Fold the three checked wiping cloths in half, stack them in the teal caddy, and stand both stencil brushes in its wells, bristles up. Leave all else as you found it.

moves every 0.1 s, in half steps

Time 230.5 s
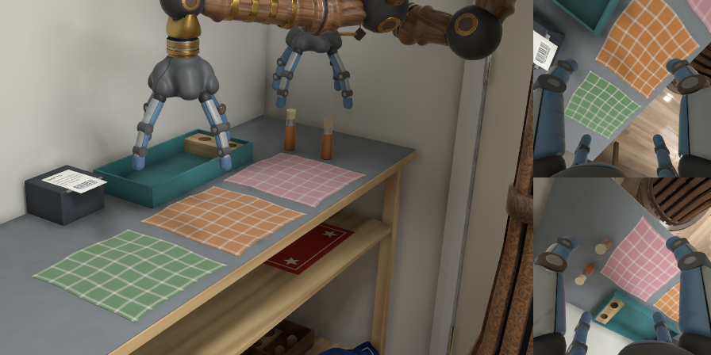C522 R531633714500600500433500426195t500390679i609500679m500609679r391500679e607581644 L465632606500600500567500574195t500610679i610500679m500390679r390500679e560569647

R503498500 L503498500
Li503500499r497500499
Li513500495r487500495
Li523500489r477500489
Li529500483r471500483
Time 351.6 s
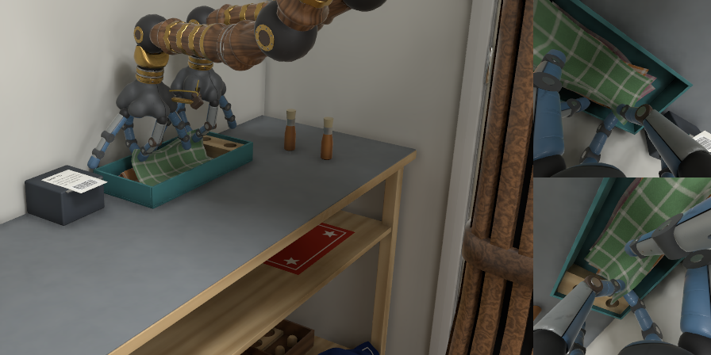C522 R461662712491599509429488569011t500487676i632500668m500518674r370500670e552559653 L435661672488599505568512428010t500506677i630500669m501477674r365500667e511572591

R497488503t500473503i517500487m500521507r484500489 L497488503t500537503i518500487m499485506r484500488
R499480501t500485501i511500491m500513504r489500491 L496480501i512500490m499490504r492500493
R507464496r495500495 L503470497t500508500i507500494m500497501
R519450488t500498500r497500497 L515462489t500501500
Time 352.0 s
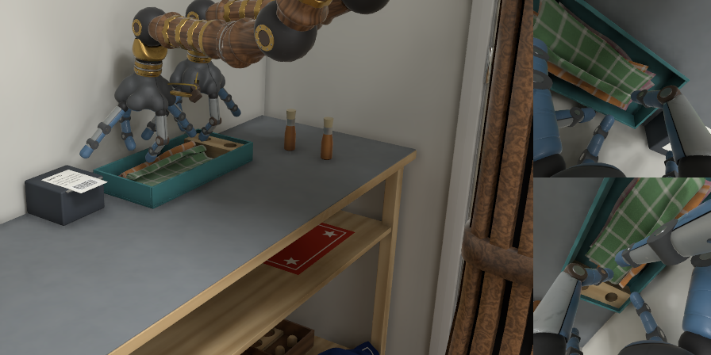C522 R461658713491599509429488569050t500465679i646500658m500535679r356500659e553560652 L434657672488599505568512428051t500535679i645500659m500465679r355500659e512572591

R528446480r498500498 L522454480
R534448474 L525454468
R541458470497500497500 L526462451497498497500
R545470466493500493500e516518477 L525474436496498493500
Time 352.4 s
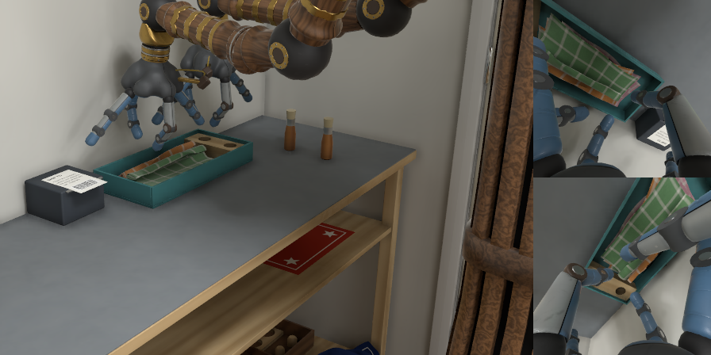C522 R469646707492599508429489569050t500465679i646500657m500535679r354500658e561570644 L440647664489599504569511428050t500535679i646500657m500465679r355500658e517578584

R544480468493500493500 L524482423496500493500
R539484469495500494500 L525486412496500493500
R541486470495500494500 L528486406496500493500
R541486470495500494500 L528484406496500493500
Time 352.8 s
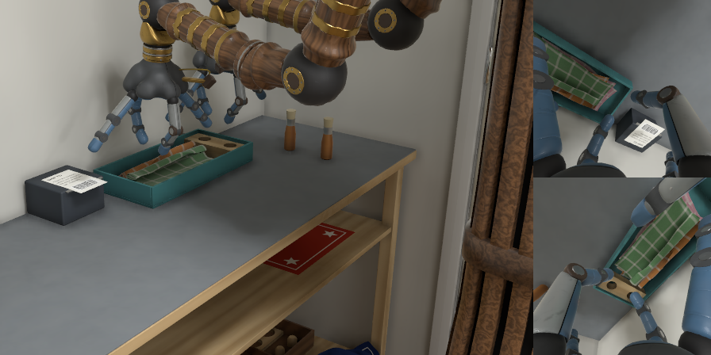C522 R476643701495600504428493569050t500465679i646500657m500535679r354500658e567576639 L445644647493600503569507428050t500535679i646500657m500465679r355500658e523586571

R541488470495500494500 L526486408495500491500
R538488473495500494500 L526488410495500491500
R532490476495500494500 L524490420496498493500
R528492480496500496500 L521490437497498494500
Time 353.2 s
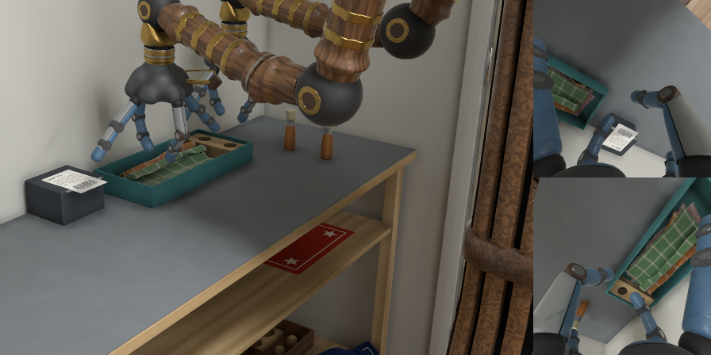C522 R485641694499600501428499570050t500465679i646500657m500535679r354500658e572579636 L451641627498600501569502428050t500535679i646500657m500465679r355500658e528591559

R517496489 L513494464
L505498487497500497500
hold
L500500500
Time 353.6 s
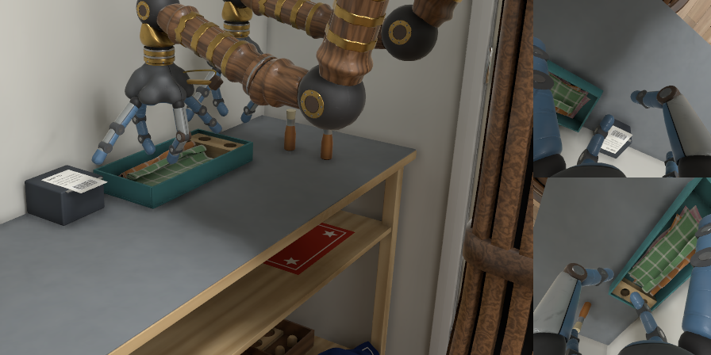C522 R486641693499600500428500570050t500465679i646500657m500535679r354500658e573580635 L451640624500600500569500428050t500535679i646500657m500465679r355500658e529591557

Rt500511501i503500497m500492501r499500498
R503496497t500510502i494500505r509500507
Rt500511501i484500513m500492500r516500512
Rt500510499m500492500r516500512
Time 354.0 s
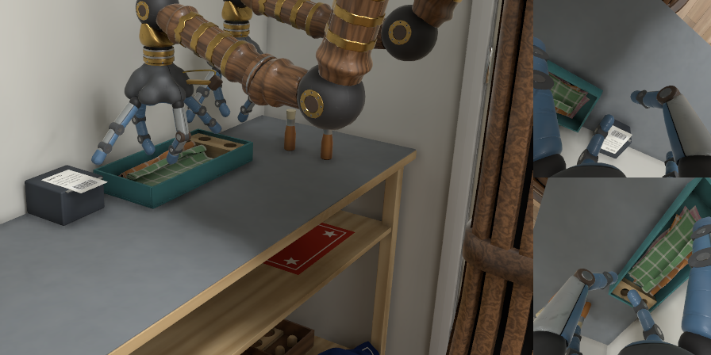C522 R486640693499600500428500570031t500477680i638500664m500528680r364500665e573580635 L451640624500600500569500428050t500535679i646500657m500465679r355500658e529591557

Ri483500512m500492500r517500511
Rm500492500r518500510
Ri493500504m500492500r515500508
Ri494500503m500492499r512500505
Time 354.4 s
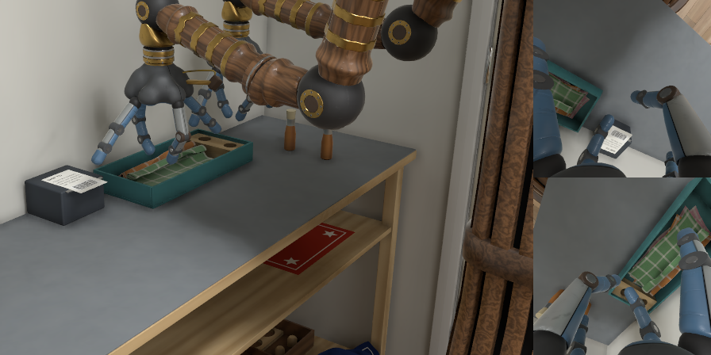C522 R486640693500600500428500570016t500483679i625500673m500519681r384500677e573580635 L451641624500600500569500428050t500535679i646500657m500465679r355500658e529591557

Ri494500503m500490498r508500503
Ri494500503m500490497r506500501
Ri495500502r506500501
Ri496500501m500496498r506500501
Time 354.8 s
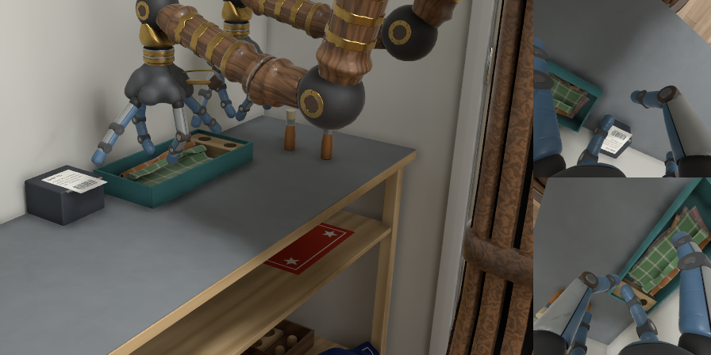C522 R486640693500600500428500570006t500483679i618500677m500508678r393500679e573580635 L451641624500600500569500428050t500535679i646500657m500465679r355500658e529591557

Ri496500501r507500501
R499500499i495500501r507500501
R479512492501496501500i494500502r506500501
R458526484504492504500i494500502r506500500
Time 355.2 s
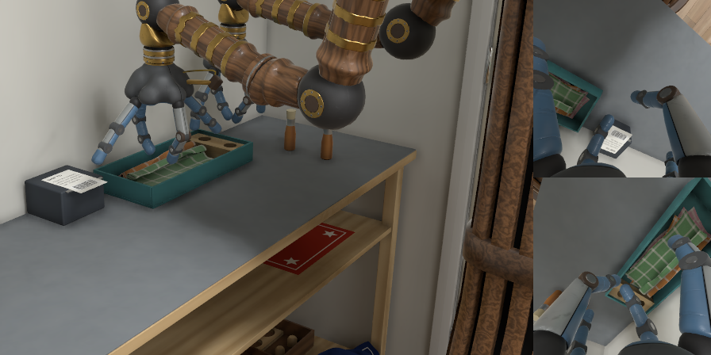C522 R483643692499600501427499568004t500483679i611500678m500507677r400500680e572580636 L451640624500600500569500428050t500535679i646500657m500465679r355500658e529591557

R440538477507488507500i494500501r506500500
R430544472508486509500i495500501r506500500
R426546473508484512500i495500501r506500500
R430546475508484512500i494500501r506500500
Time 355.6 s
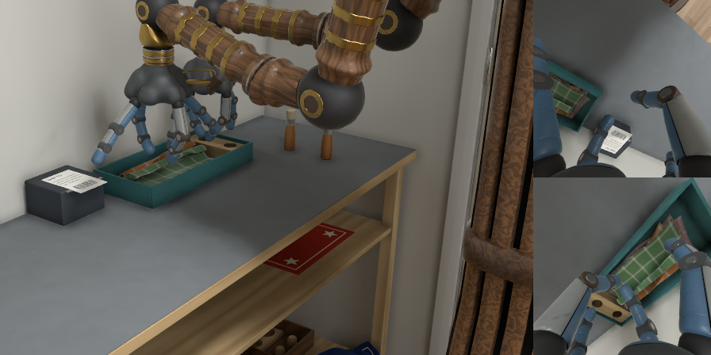C522 R467653687493600506420491560005t500483679i605500680m500507677r408500680e566575636 L451641624500600500569500428050t500535679i646500657m500465679r355500658e529591557

R444546481507488510500r506500499
R458546490505494509500i495500500r506500499
R472550499505498509500i495500500
R480550508503498509500i495500500
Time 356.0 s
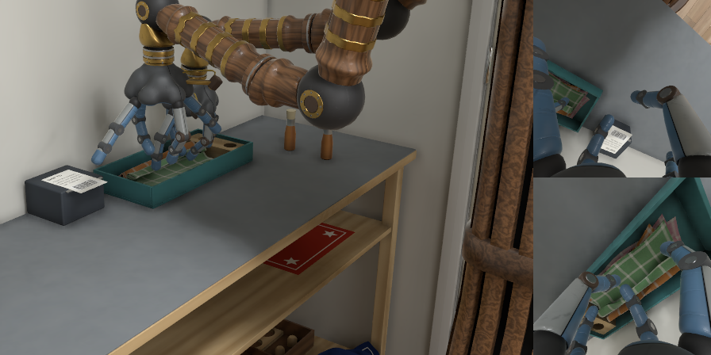C522 R458663686489599509418486556005t500483679i599500680m500507677r414500679e559570637 L451641624500600500569500428050t500535679i646500657m500465679r355500658e529591557

R485546511501498507500i494500500r501500500
R483534514503500506500i494500500
R480520513503500506500i494500499
R477504519504500507500i495500499
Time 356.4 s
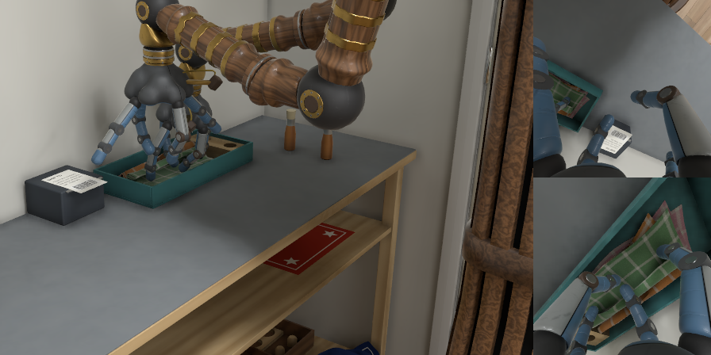C522 R452671689485598510418482555005t500483679i590500680m500507677r415500679e553564642 L451641624500600500569500428050t500535679i646500657m500465679r355500658e529591557

R478494518504500507500i495500499
R481492515504500507500i495500499
R483490514505500509500
R485488511507500510500
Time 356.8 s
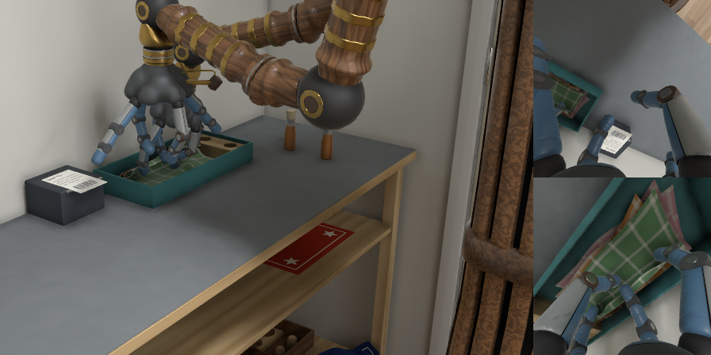C522 R447670693479597514420475554005t500483679i585500679m500507677r415500679e550560645 L451641624500600500569500428050t500535679i646500657m500465679r355500658e529591557

R487486509507500510500
R490486510507500510500
R490488510507500510500
R490492510507500510500
